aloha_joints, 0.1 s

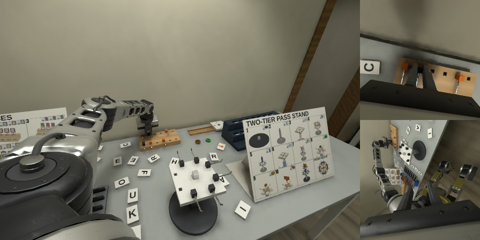R joints 128 63 -103 120 -31 69 40, 304 -108 1131, -17 68 -71, 18 -68 -71, 36. L joints 74 69 -98 42 90 -55 44, 427 708 803, 14 31 -94, 92 -40 1, 14. Torso joints 377. Base. Head 48 29. Camera 101 68 1276, 58 65 -49, 74 -67 0
[1.289, 1.203, -1.719, 0.726, 1.573, -0.955, 0.760, 0.13, 2.235, 1.097, -1.792, 2.095, -0.542, 1.209, 0.691, 0.33, 0.377, 0.000, 0.000, 0.000, 0.839, 0.507]

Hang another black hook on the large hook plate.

[1.288, 1.204, -1.718, 0.726, 1.572, -0.955, 0.759, 0.00, 2.235, 1.097, -1.792, 2.095, -0.542, 1.209, 0.691, 0.33, 0.377, 0.000, 0.000, 0.000, 0.839, 0.507]
